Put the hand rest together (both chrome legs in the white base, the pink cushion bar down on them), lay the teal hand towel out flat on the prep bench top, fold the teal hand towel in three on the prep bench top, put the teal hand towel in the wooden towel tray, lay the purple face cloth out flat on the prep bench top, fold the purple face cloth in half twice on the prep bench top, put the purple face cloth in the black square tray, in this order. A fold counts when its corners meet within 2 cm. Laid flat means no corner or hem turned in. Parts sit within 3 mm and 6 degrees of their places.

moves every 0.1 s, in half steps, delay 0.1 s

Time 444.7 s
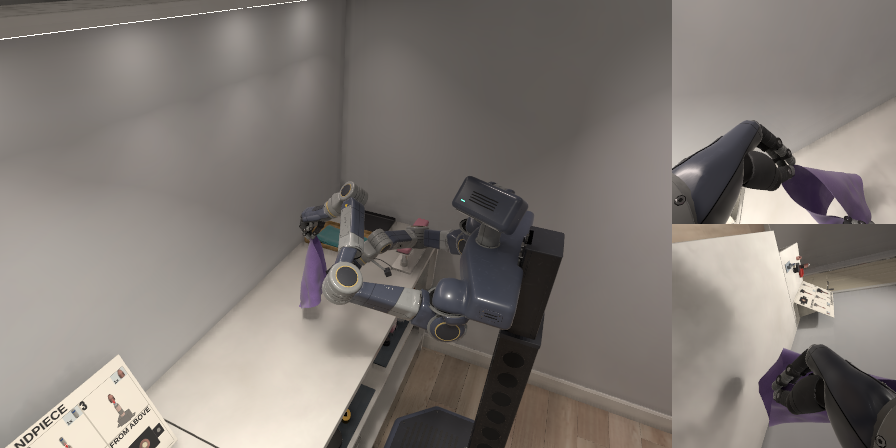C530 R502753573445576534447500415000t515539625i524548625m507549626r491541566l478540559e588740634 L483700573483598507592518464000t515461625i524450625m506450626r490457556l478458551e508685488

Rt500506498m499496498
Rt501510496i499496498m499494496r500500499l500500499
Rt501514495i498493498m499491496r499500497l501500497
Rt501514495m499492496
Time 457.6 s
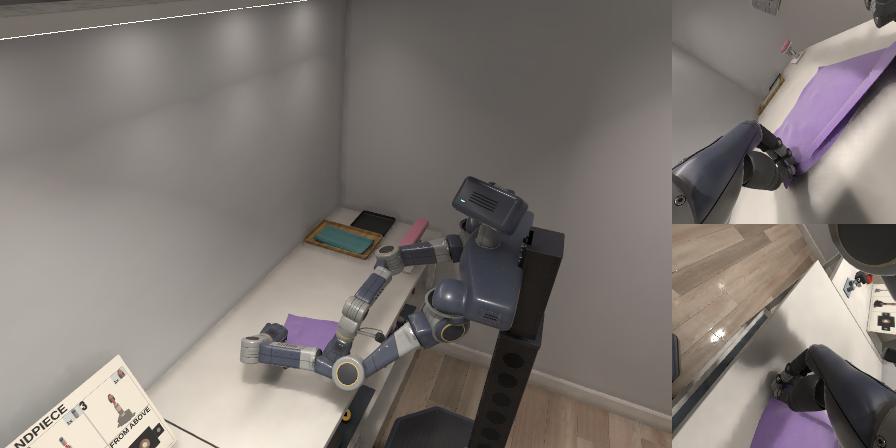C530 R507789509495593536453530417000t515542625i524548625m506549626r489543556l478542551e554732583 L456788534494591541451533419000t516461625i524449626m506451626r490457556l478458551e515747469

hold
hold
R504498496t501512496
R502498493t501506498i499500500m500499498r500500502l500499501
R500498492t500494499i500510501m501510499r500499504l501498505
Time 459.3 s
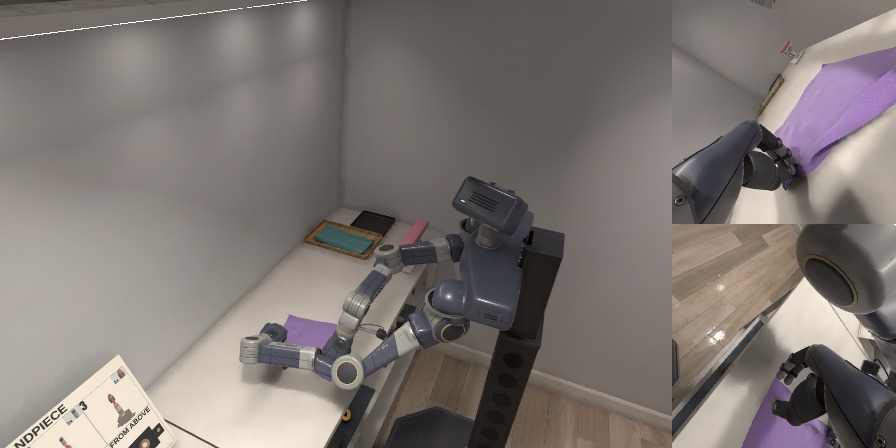C530 R507779504495593536453530417026t515526625i524568625m506568625r490540566l479539560e552727579 L456788534493591542451533420000t516461625i524449626m506451626r490457556l478458551e515746469

hold
hold
hold
hold
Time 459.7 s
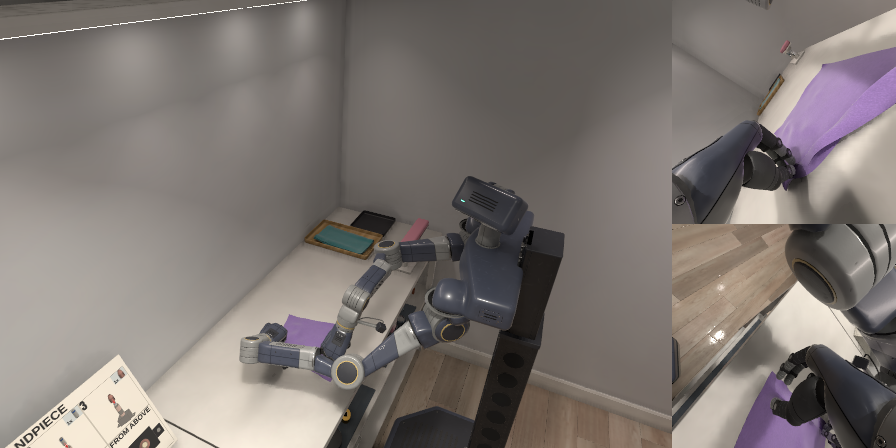C530 R507776506495593536453530417026t515526625i524568625m506567625r490540566l479539560e552725580 L456788534493591542451533420000t516461625i524449626m506451626r490457556l478458551e515746469

R504498502
R504498504
hold
hold
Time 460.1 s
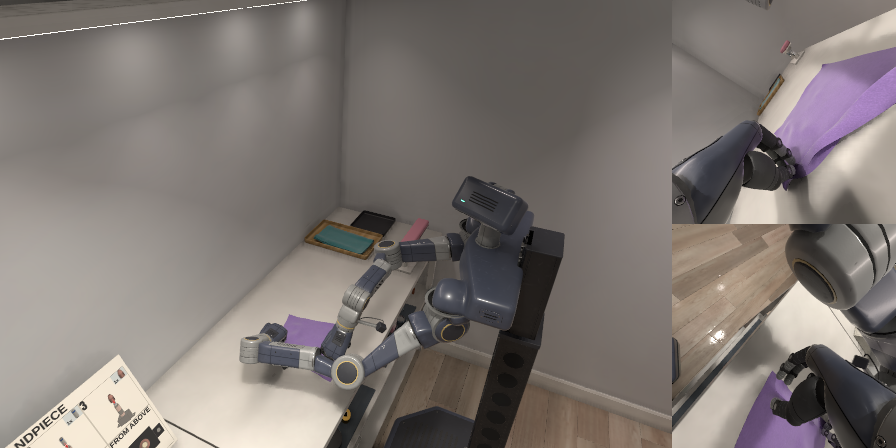C530 R507776507495593536453530417026t515526625i524568625m506567625r490540566l479539560e552725581 L456788534493591542451533420000t516461625i524449626m506451626r490457556l478458551e515746469

hold
R503498506500504500500t500491500i500508500m500509500
R502498511499508501500t500483500i500517500m500517500
R498496521496516504500t500476500i500524500m500524500
R496492531494522505500t500478500i500521500m500521500
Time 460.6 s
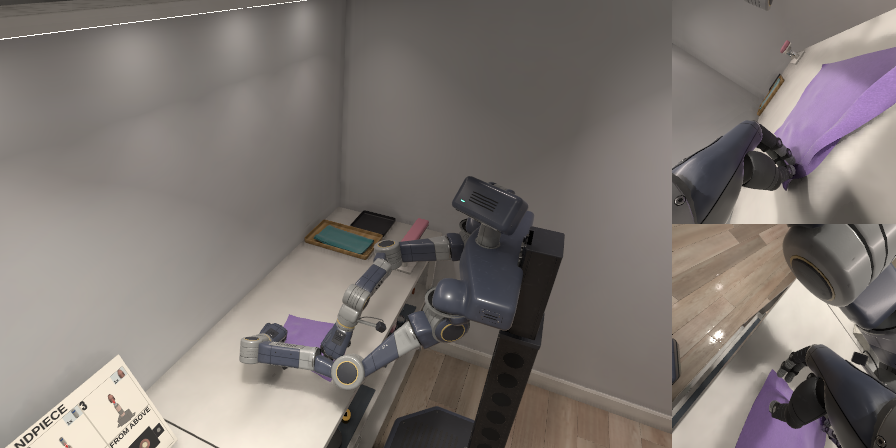C530 R507776508496593536450529418042t515519625i524575625m506576625r490540566l479539560e552725582 L456788534493591542451533420000t516461625i524449626m506451626r490457556l478458551e515746469

R494492535493526504500
R492494539493530504500m500505500
R492492542491532505500
R494490541491532505500
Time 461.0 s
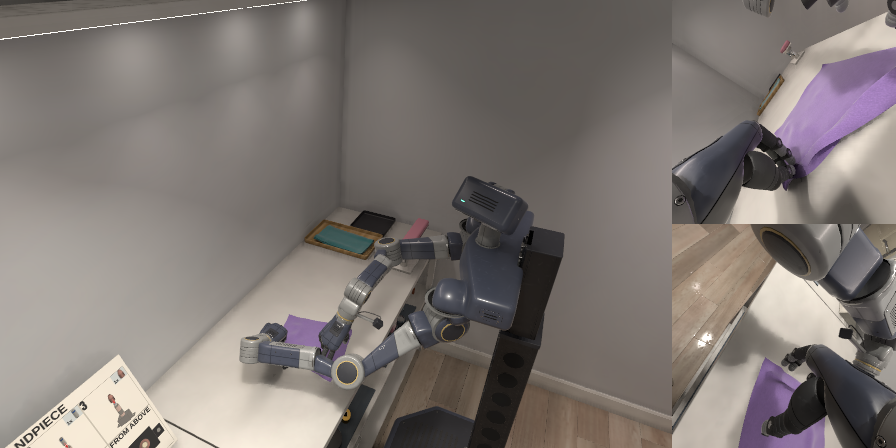C530 R505775515500595531434523429084t515497625i524596625m506596625r490540566l479539560e553727589 L456788534493591542451533420000t516461625i524449626m506451626r490457556l478458551e515746469

R494492541491530505500e508500533
R494494541494530505500
R489494542494532505500
R487498542491532505500
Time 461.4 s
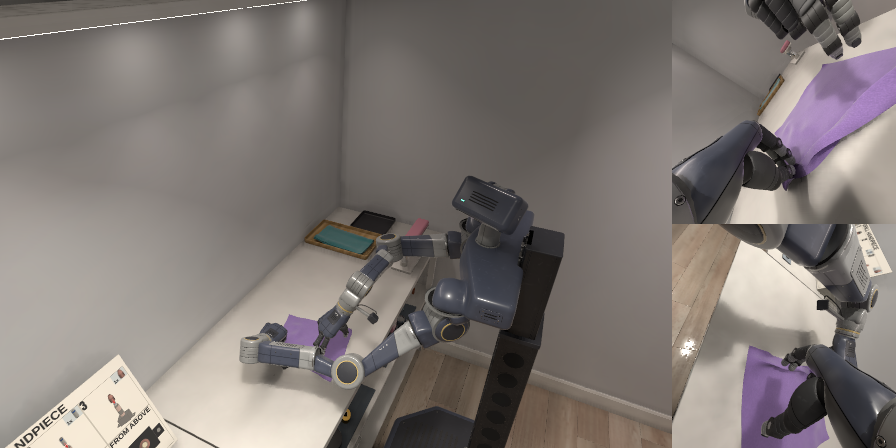C530 R503773524502597525418516445084t515497625i524596625m506596625r490540566l479539560e556728597 L456788534493591542451533420000t516461625i524449626m506451626r490457556l478458551e515746469

R482502546491530505500
R478504547491530505500
R471504545491532505500
R468506542493532507500
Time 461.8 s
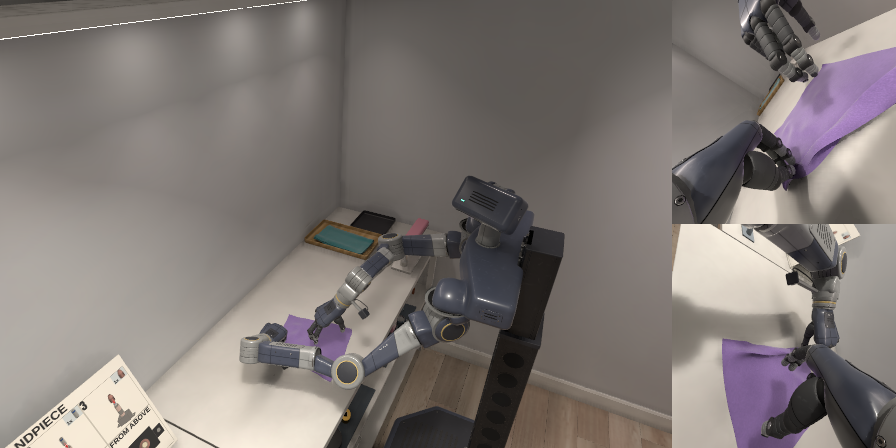C530 R499774533504598517406509466084t515497625i524596625m506596625r490540566l479539560e558731602 L456788534493591542451533420000t516461625i524449626m506451626r490457556l478458551e515746469

R468508542494532505500e505504512
R468510542491530505500 Le497496497
R465508542491530505500
R467508541493532507500
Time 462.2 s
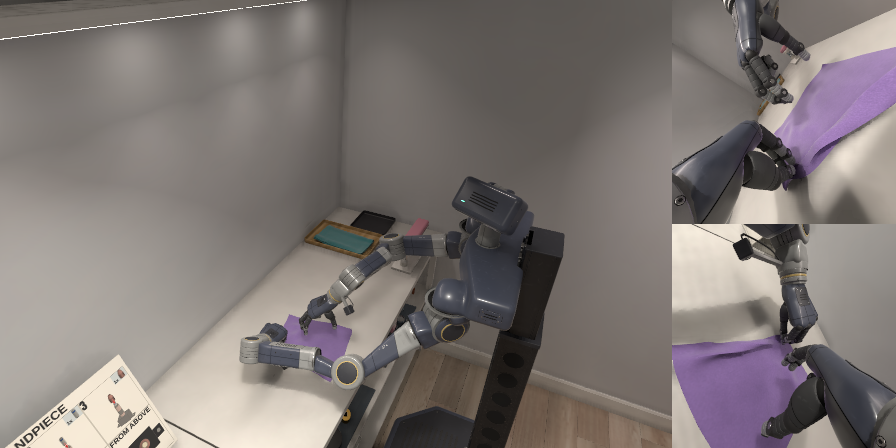C530 R491776542503599510401504489084t515497625i524596625m506596625r490540566l479539560e560733605 L456788534493591542451533420000t516461625i524449626m506451626r490457556l478458551e515746469

R470508541493532507500
R472508541491530505500
R473514538494528505500
R473522533494524505500e502506496
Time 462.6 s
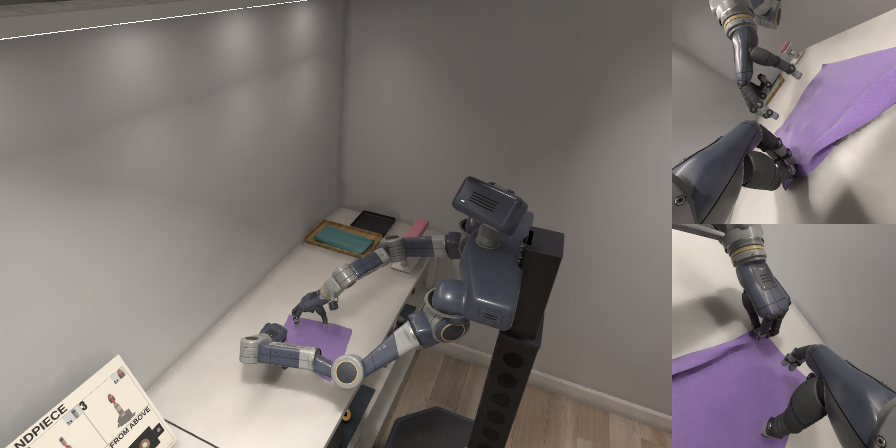C530 R483778551501600503401500513084t515497625i524596625m506596625r490540566l479539560e561735606 L456788534493591542451533420000t516461625i524449626m506451626r490457556l478458551e515746469

R476534524496514504500
R484542518
R491534511
R497522508
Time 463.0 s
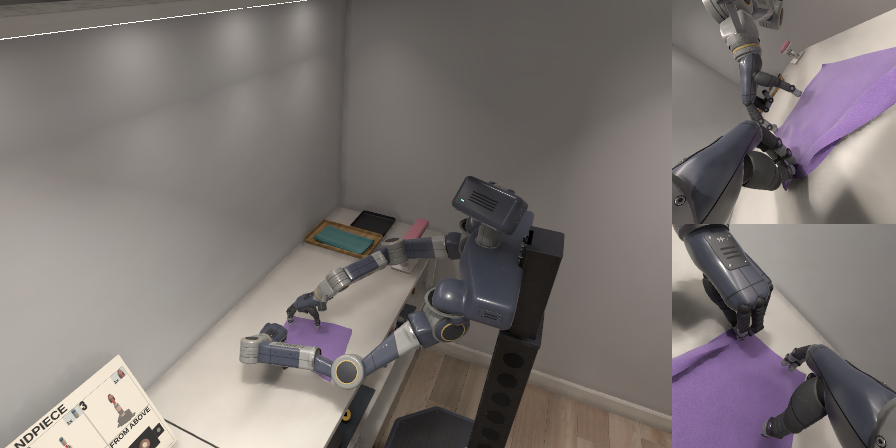C530 R478785557499600500403499525084t515497625i524596625m506596625r490540566l479539560e562737605 L456788534493591542451533420000t516461625i524449626m506451626r490457556l478458551e515745469

R500516506
R501514504
R503512500
R503510500
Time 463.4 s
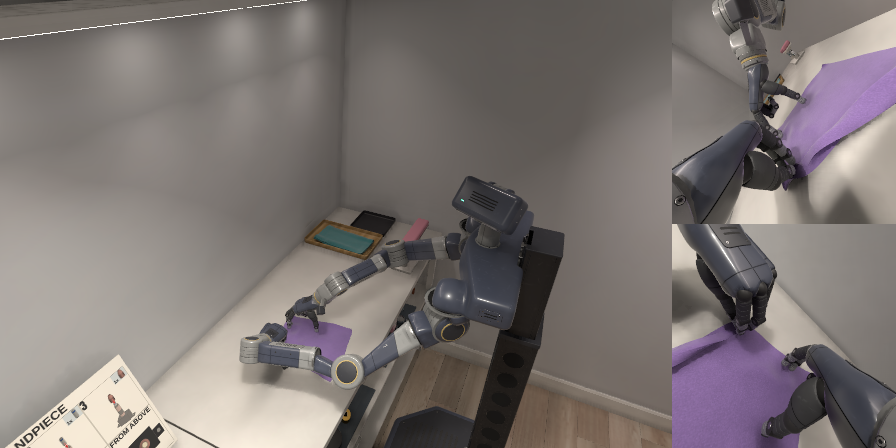C530 R477790558499600500403499525084t515497625i524596625m506596625r490540566l479539560e563739604 L456788534493591542451533420000t516461625i524449626m506451626r490457556l478458551e515745469

R503506500
hold
Rt500501500
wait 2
L503498500
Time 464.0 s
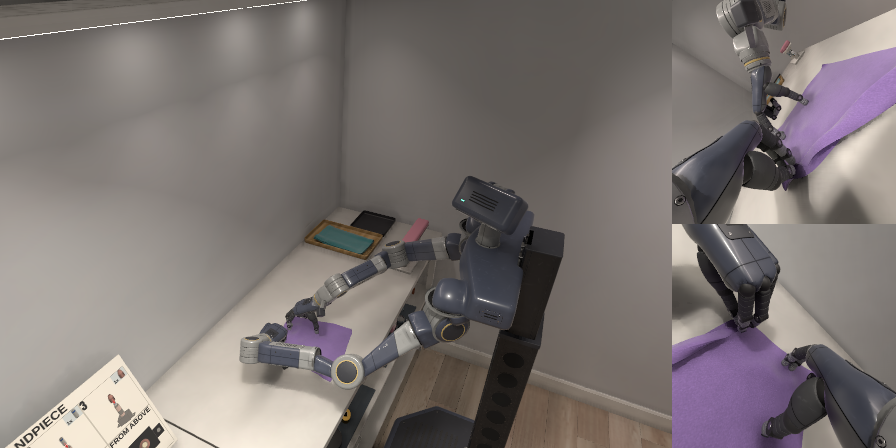C530 R477791558499600500403499525084t515497625i524596625m506596625r490540566l479539560e563740604 L456788534493591542451533420000t516461625i524449626m506451626r490457556l478458551e515745469

L500500497499498501500
L499500493499496501500
L498498491500496503500
Rt500502500 L495498488498494504500
Rt500502499 L492498485498494504500
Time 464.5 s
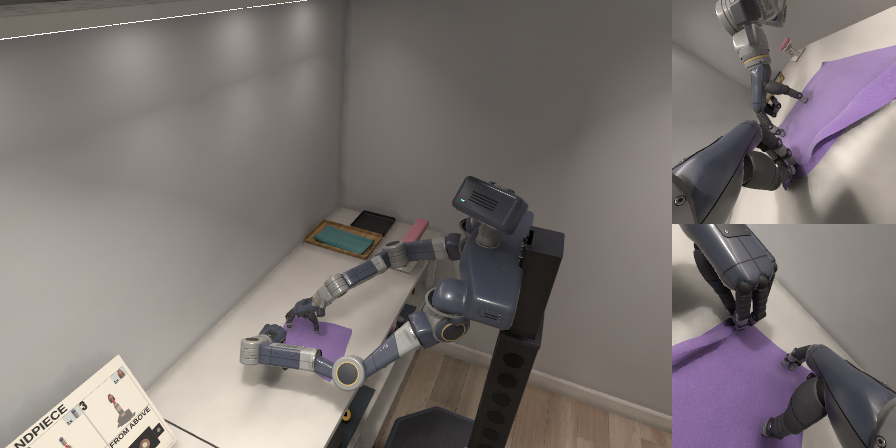C530 R477791558499600500403499525084t515497625i524596625m506596625r490540566l479539560e563740604 L455789533491591541452532418000t516461625i524449626m506451626r490457556l478458551e515746467

L492498485498494504500
L494498487498494504500
Rt500499500 L495498486498494504500
L494498484497492506500
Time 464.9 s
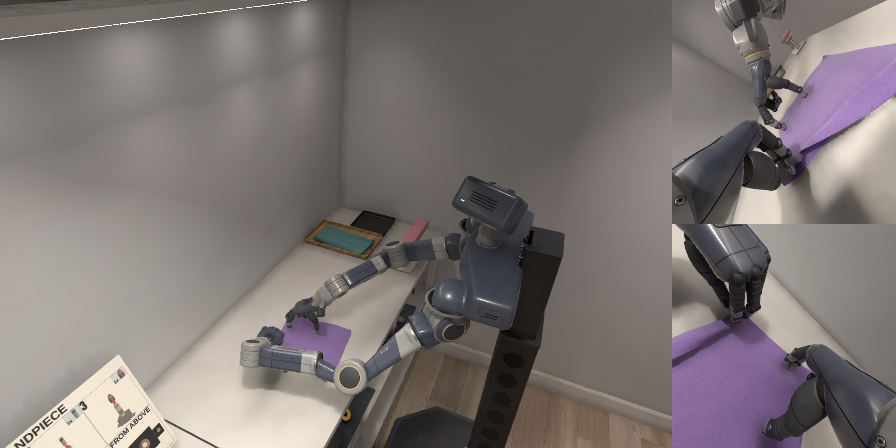C530 R477791558498600500403498525082t515499624i524596625m506596625r490540566l479539560e563740604 L453789530487591539455530416000t516461625i524449626m506451626r490457556l478458551e516747465

Rt500499501 L492498485496492504500
L494500484497494503500
L492500485498494504500
Rt500499500 L491500484498494504500
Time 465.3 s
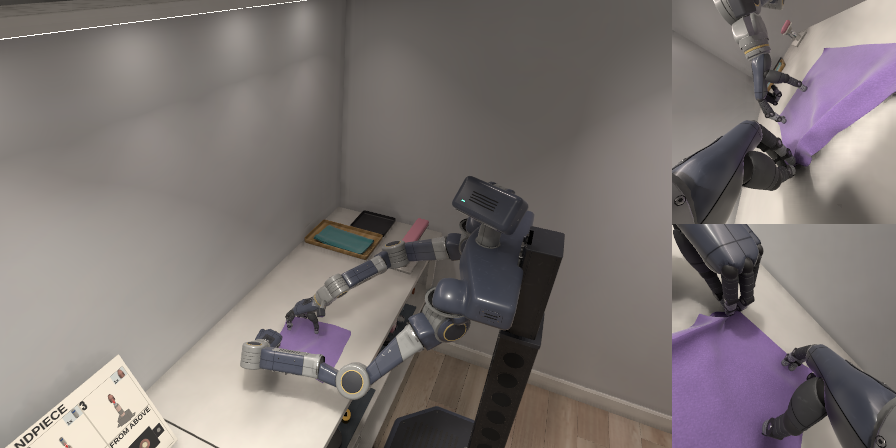C530 R477791558498600500403498524083t515498624i524596625m506596625r490540566l479539560e563740604 L450789526482591537459527413000t516461625i524449626m506451626r490457556l478458551e518748462

L491498484498492504500
L494498484498492504500
L496500487498494504500
L498500489498496504500t500487496
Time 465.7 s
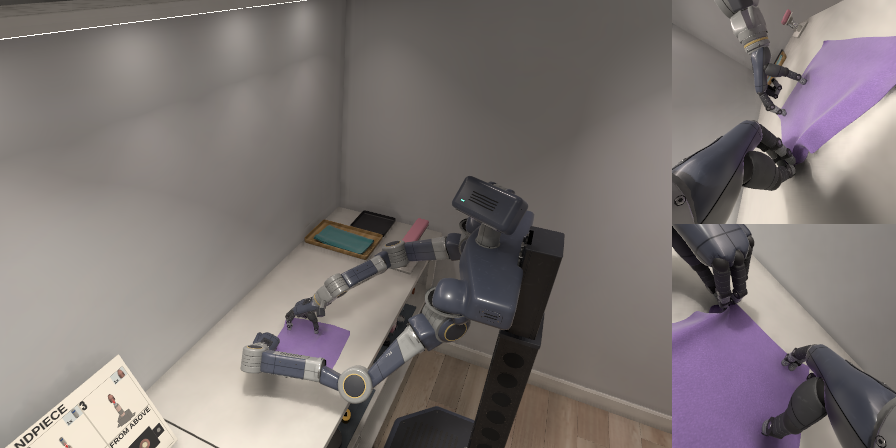C530 R477791558499600500403499525083t515498625i524596625m506596625r490540566l479539560e563740604 L448789522478591534463525410000t516461625i524449626m506450626r490457556l478458551e519749460

L499498493499496501500
Rt500498500 L500498497499498501500i498506498m500504498
L501498499
Li498507497
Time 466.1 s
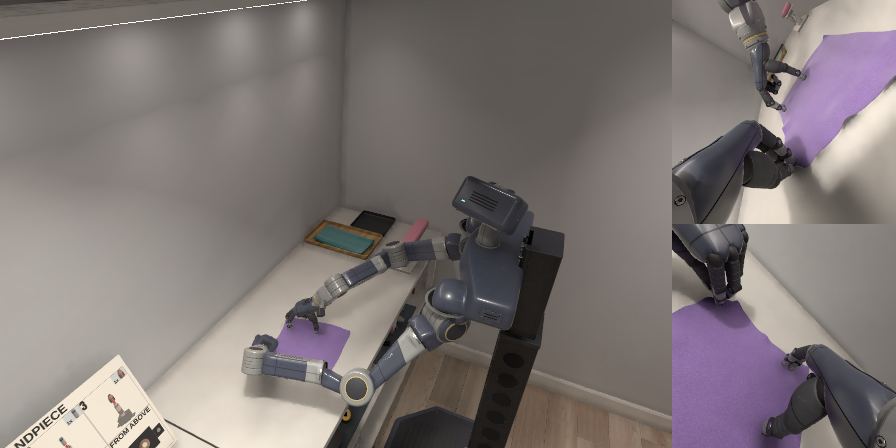C530 R477791558499600500403499525084t515497625i524596625m506596625r490540566l479539560e563740604 L447789520475591533465523409000t515457624i524448626m506455624r490457556l478458551e520749459

Lt501490496
hold
Rt500500499
Rt500502500i500498500m500498500l500500499
Rt500507501i500496501m500496500r500500498l500500498 L503498503
Rt500508501i500495500m500494500r500500497l501500497 L503498506
Rt500506501i500497500m500496500
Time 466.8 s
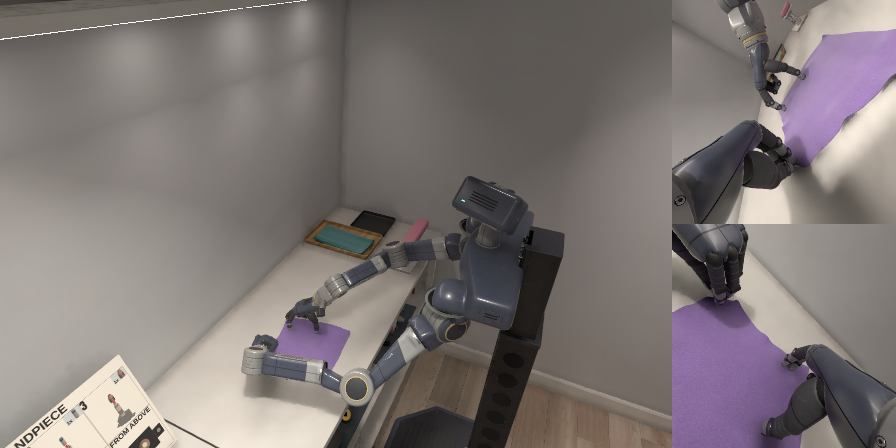C530 R477791558499600500403499525081t515498625i524594626m506595625r490540566l479539559e563740604 L447789520475591533465523409000t515457624i524448626m506455624r490457556l478458551e520749459

Rt500503500m500499500r500500497l501500497
Rm500499500r500500497
Rt500501500r500501498l500501499
hold
Rt500501500r500500501l500500501
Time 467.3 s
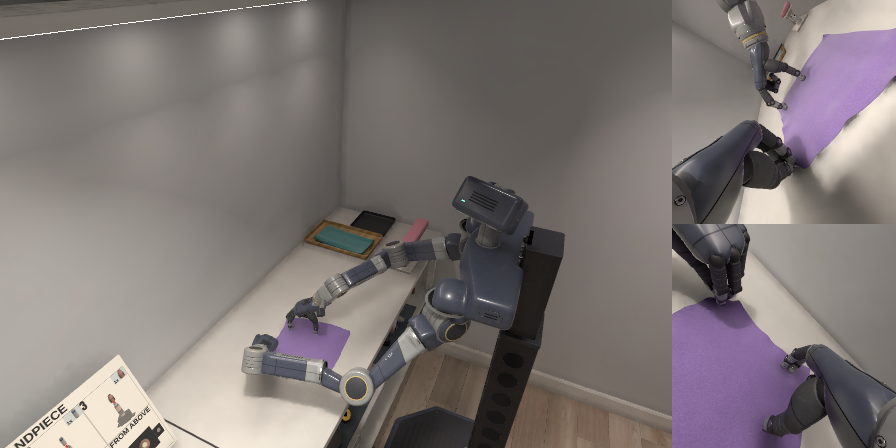C530 R477791558499600500403499525075t515501625i524591626m506591625r490541561l479540555e563740604 L447789521475591533465523409000t515456624i524448626m506455624r490457556l478458551e520749459

Rm500501500
Rr500500502l500499502
hold
Rt500501500
Rr500500501
Rl500500501
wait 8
Rr500500501
hold
hold
L497498497500498500500
L495498494500496500500t501495498i499504499m500499500r500501501l500501501
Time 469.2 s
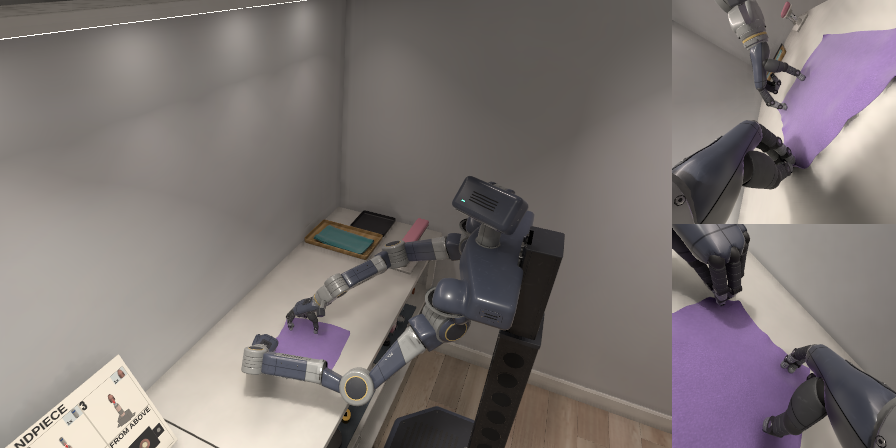C530 R477791558499600500403499525075t515501625i524591626m506591625r490541565l479539558e563740604 L447789521475591533465523409000t515456624i524448626m506455624r490457556l478458551e520749459

L493498493500494500500t500506500i500495500m501489501r500502504l501501504
L492500491500494500500t500515501i500488500m500481502r500503508l500501505
L492502491500494500500t500516501i500486500m500482502r500501505l501502507
L491502490i499488499m499486501
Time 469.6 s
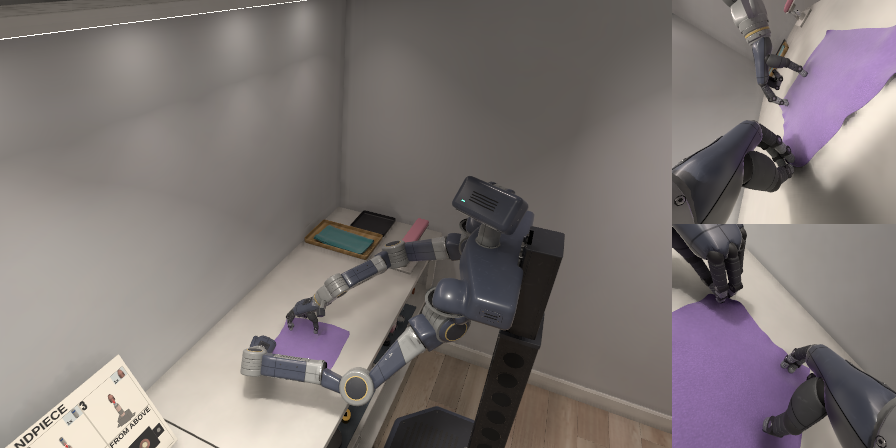C530 R477791558499600500403499525075t515501625i524591626m506591625r490541565l479539558e563740604 L445789519474591532468523408002t515461624i524442626m507446625r490459560l478459554e520749459

L491502487499494501500i499495499m500494499r500500502
L491502487499492501500i500500499m500498499r500501503
L491502487500492500500t500504500i500502500
R501500501 L489500488500492500500r500500502
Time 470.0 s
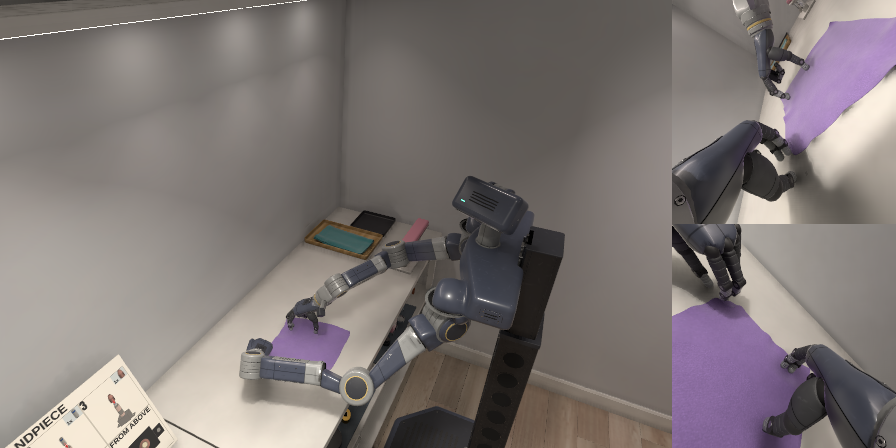C530 R477791558499600500403499525075t515501625i524591626m506591625r490541565l479539558e563740604 L442790516472591530472523407022t515470624i523432625m506433625r490460564l479461559e519748459

L489496488500492500500t501505501e496492493
L493490490500494500500t501505501
L497478494t501504501
L503466500t500500501
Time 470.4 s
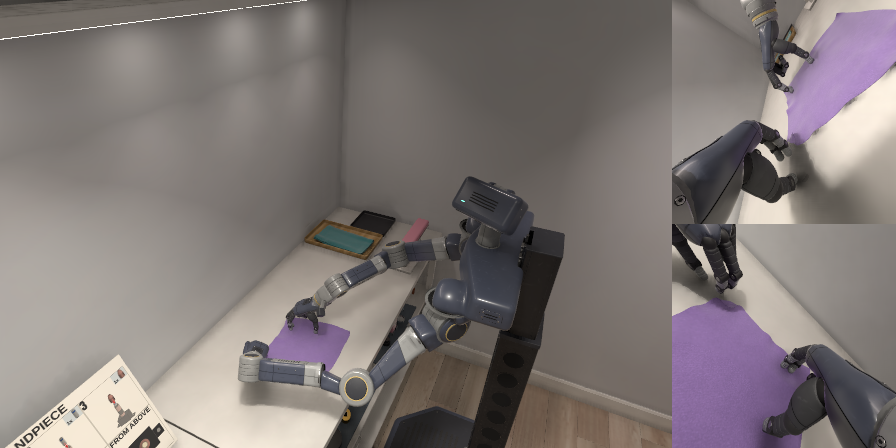C530 R477791558499600500403499525075t515501625i524591626m506591625r490541565l479539558e563740604 L440789513471591529478523405025t515474624i523434625m506433625r490460566l479461559e519747457

L511460509t500498500
L518456516
L522454521
L523456520
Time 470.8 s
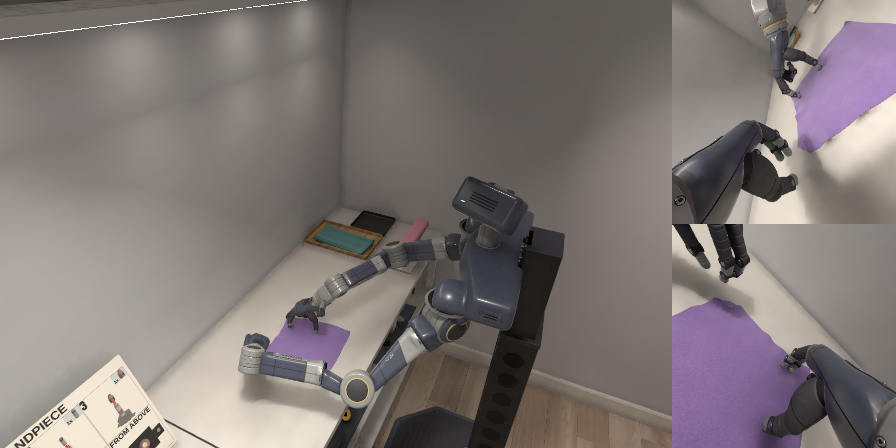C530 R477791558499600500403499525075t515501625i524591626m506591625r490541565l479539558e563740604 L441781515471591529478523405025t516474625i523434625m506433625r490460566l479461559e520747455

L516472512
hold
hold
L501498501
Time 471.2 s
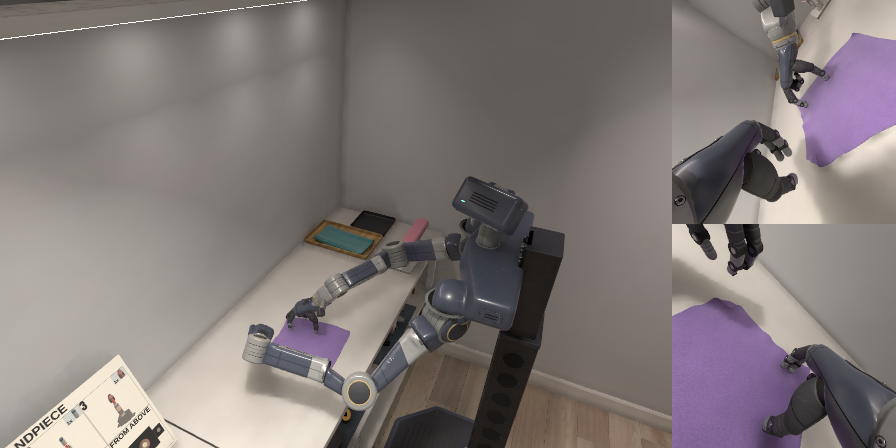C530 R477791558499600500403499525075t515501625i524591626m506592625r490541565l479539558e563740604 L444775517471591529478523405025t516473624i523434625m506433625r490460566l479461559e520747454

hold
hold
L503500503499500501500t499509500i500491500m500492500
L503500503494500503500t499513500i500487500m500488500
L507504505491500505500
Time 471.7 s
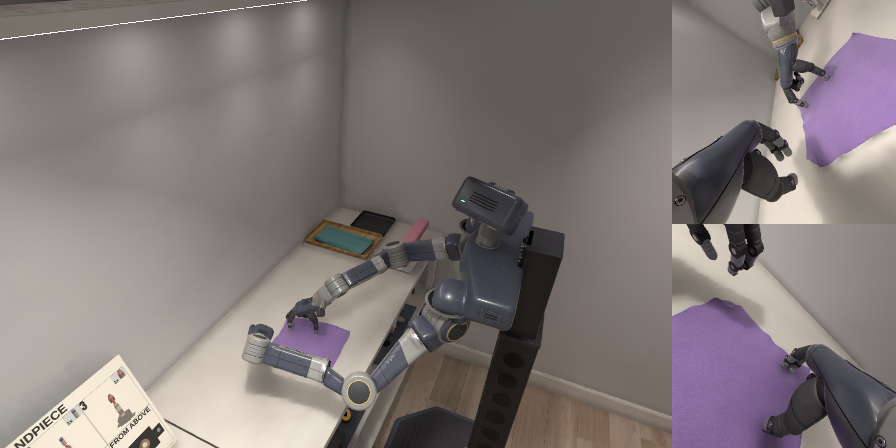C530 R477791558499600500403499525075t515501625i524591626m506592625r490541565l479539558e563740604 L444775518471591529478523405028t515475625i523432625m506432625r490460566l479461559e520747454

L508508506487502506500
L510510508483502508500e497490497
L509508510481502509500
L509508510480502510500
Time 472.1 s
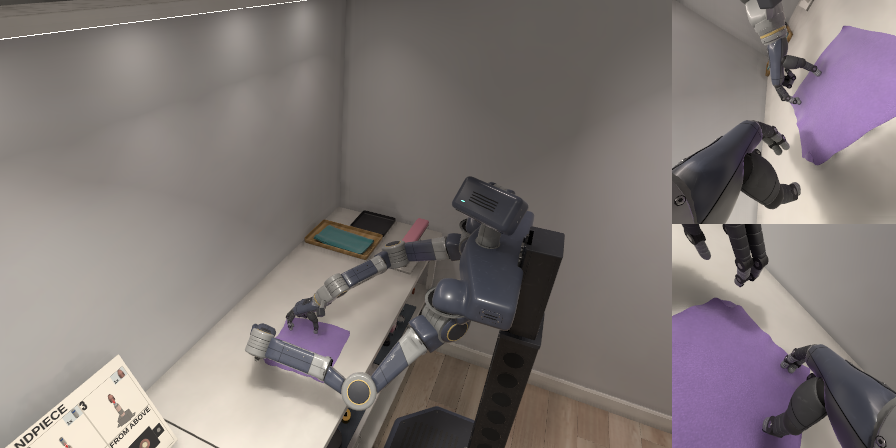C530 R477791558499600500403499525075t515501625i524591626m506592625r490541565l479539558e563740604 L445777518467592520476512404050t515486624i524421625m506421625r490460566l479461559e520746453

L509510510480504510500
L508510512481504509500
L509512510480502507500
L510514508483502508500
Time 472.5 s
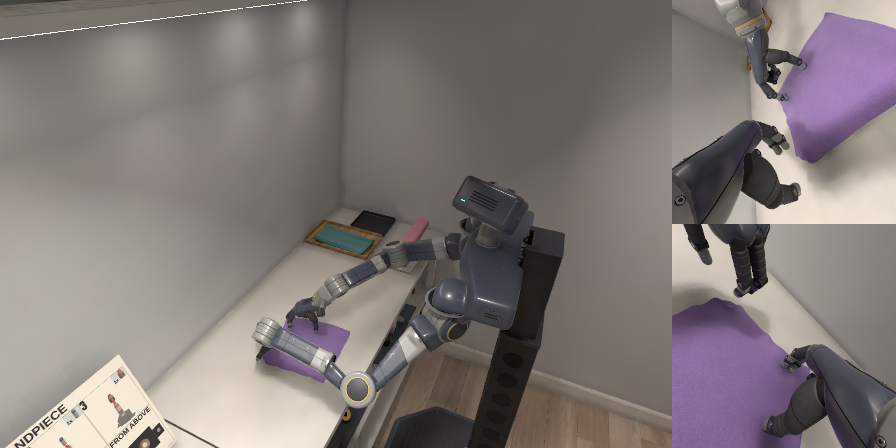C530 R477791558499600500403499525075t515501625i524591626m506592625r490541565l479539558e563740604 L446780520460592507473496404050t515486624i524421625m506421625r490460566l479461559e520745453

L508516506487502506500
L507522505493500504500
L507524505
L506518503
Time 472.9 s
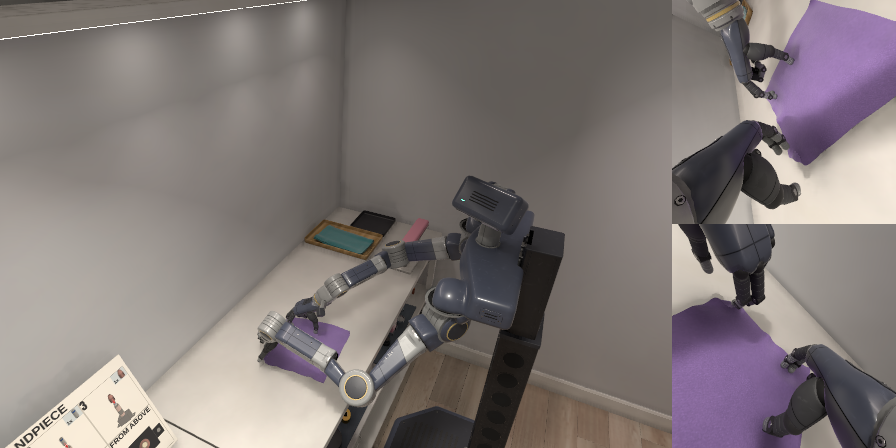C530 R477791558499600500403499525075t515501625i524591626m506592625r490541565l479539558e563740604 L447784521456590498473485405050t515486624i524421625m506421625r490460566l479461559e520745454

L504508502
L504502502
hold
hold
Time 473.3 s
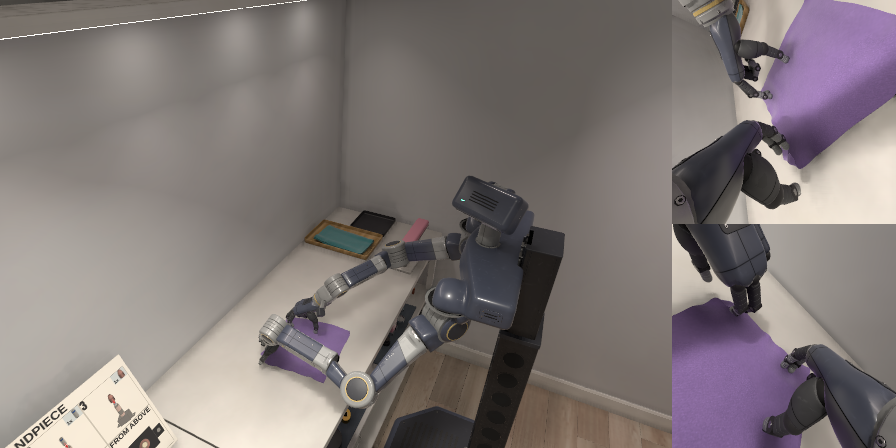C530 R477791558499600500403499525075t515501625i524591626m506592625r490541565l479539558e563740604 L447787521456590498473485405050t515486624i524421625m506421625r490460566l479461559e521747454

L500504500
L500508500
L499506499
L496504496
L492502494
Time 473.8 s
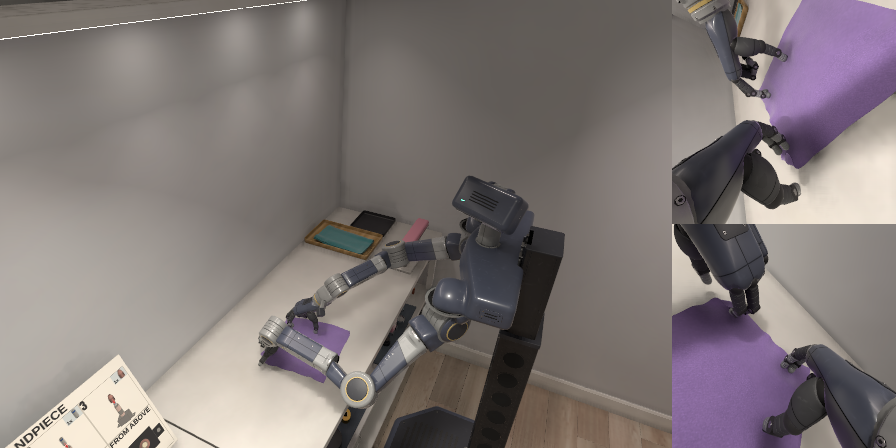C530 R477791558499600500403499525075t515501625i524591626m506592625r490541565l479539558e563740604 L447788521456590498473485405050t515486624i524421625m506421625r490460566l479461559e521747454

L490498495
L489498494
L488498492
L488498489
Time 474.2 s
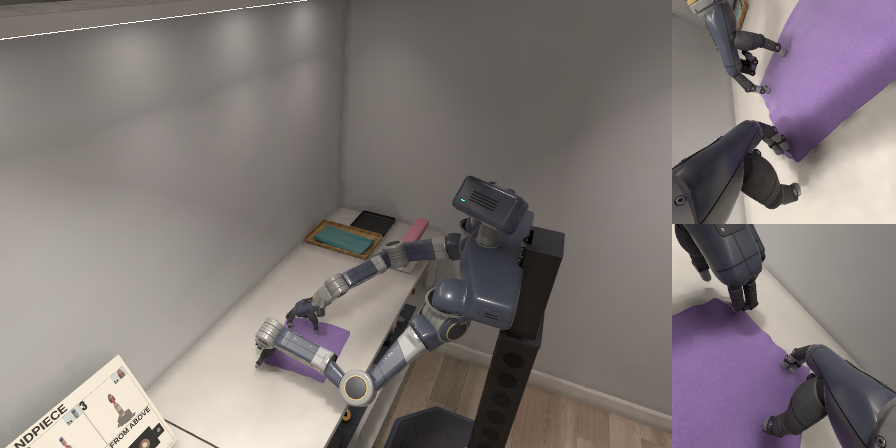C530 R477791558499600500403499525075t515501625i524591626m506592625r490541565l479539558e563740604 L444789520456590498473485405050t515486624i523421625m506421625r490460566l479461559e520746455

L488498489
L488498489
L488498489e489486502
L488500489
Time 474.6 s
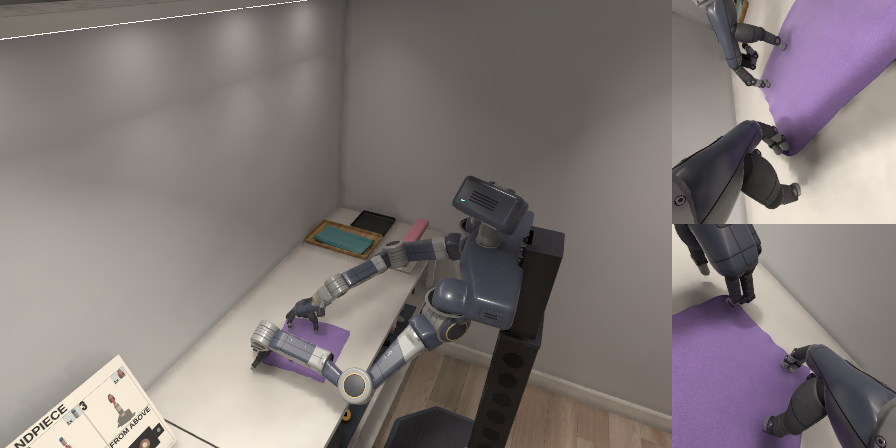C530 R477791558499600500403499525075t515501625i524591626m506592625r490541565l479539558e563740604 L441789517456590498473485405050t515486624i523421625m506421625r490460566l479461559e519745456

L488500489
L486500491
L485500492
L486500491
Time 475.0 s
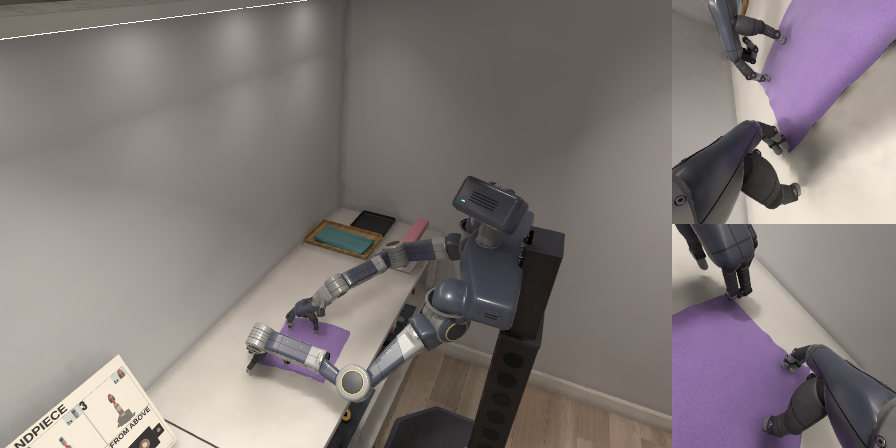C530 R477791558499600500403499525075t515501625i524591626m506592625r490541565l479539558e563740604 L438789515456590498473485405050t515486624i523421625m506421625r490460566l479461559e517743456

L486498491
L488498492
L490496495i501500501
L493490495
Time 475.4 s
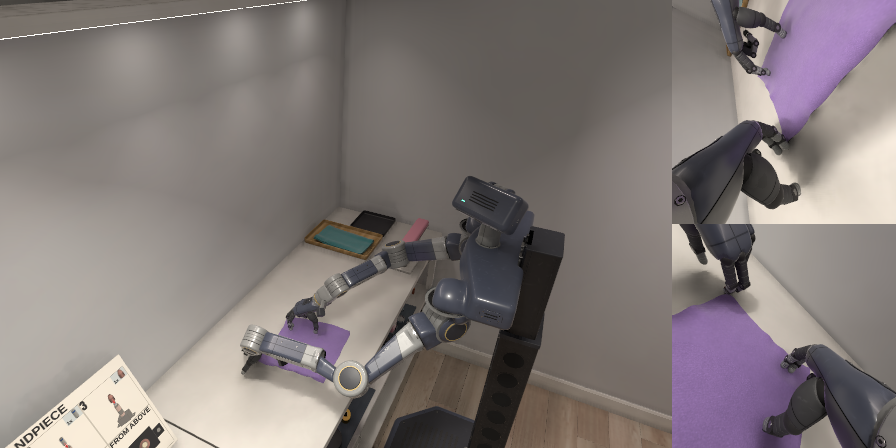C530 R477791558499600500403499525075t515501625i524591626m506592625r490541565l479539558e563740604 L434789513456590498473485405050t515486624i523421625m506421625r490460566l479461559e515741458

L496482496
L501472499
L504466502i499500499
L506476503
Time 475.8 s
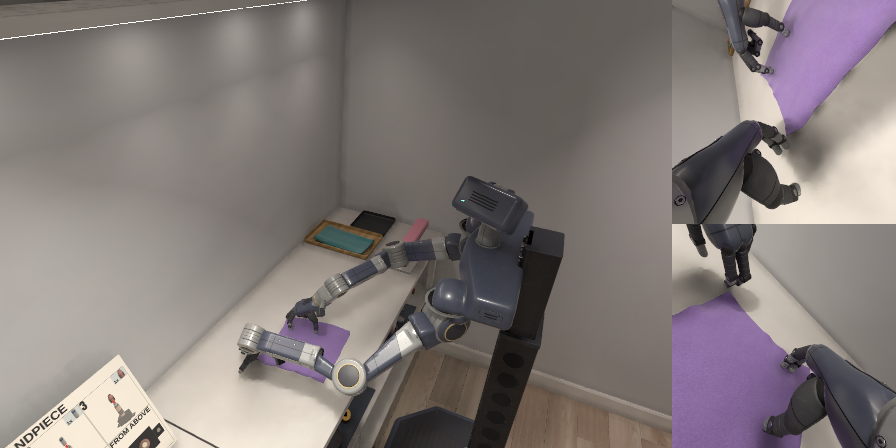C530 R477791558499600500403499525075t515501625i524591626m506592625r490541565l479539558e563740604 L433785512456590498473485405050t515486624i524421626m506421625r490460566l479461559e514739458

L504492502
hold
hold
R503492500 L504492502t500499500
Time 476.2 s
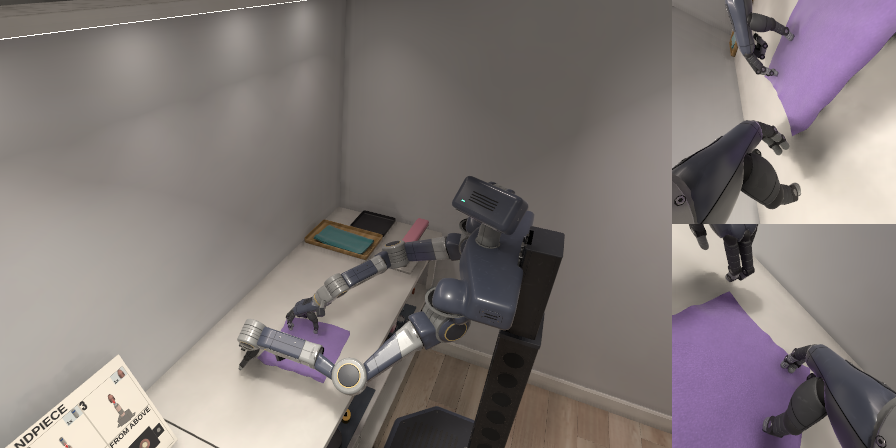C530 R477791558499600500403499525075t515501625i524591626m506592625r490541565l479539558e563740604 L433783512456590498473485405050t515486624i523421625m506421625r490460566l479461559e514739458

R503484500 L508486503t501495500i500502500m500502500r500500499
R503468500t500496500i500505500m500504500r500499501l500500501e493482504 L514476509t500498500r500500501
R506456497m500505500 L518470514499500499500t500496500r500500499
R512460495500492500500 L519470515499502496500t500501500r500500501
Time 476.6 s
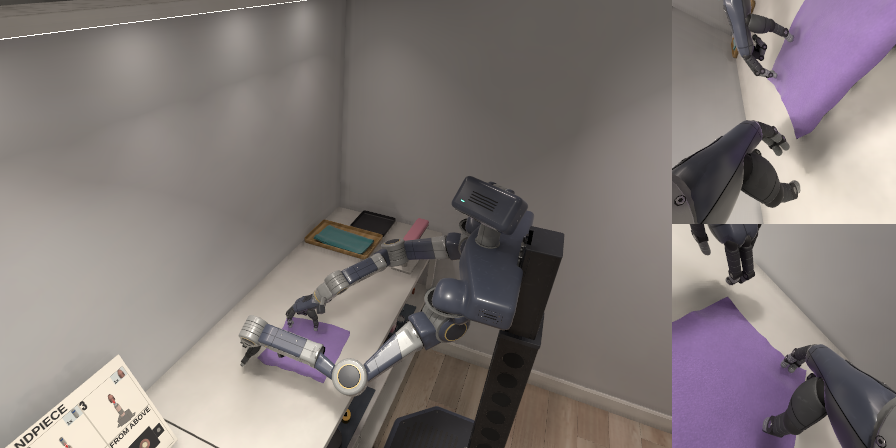C530 R477786558498600501403498525079t515499625i524594626m506594625r491540565l479539559e562738605 L435779514456590498473485405046t515483624i523422625m506423625r490460566l479461559e514738457

R515470492500482500500 L518476516500502494500
R513476491500474500500 L516482515500500494500t500501500
R515478489500470500500 L514486512500500492500
R518482487500470500500 L514488512500500492500
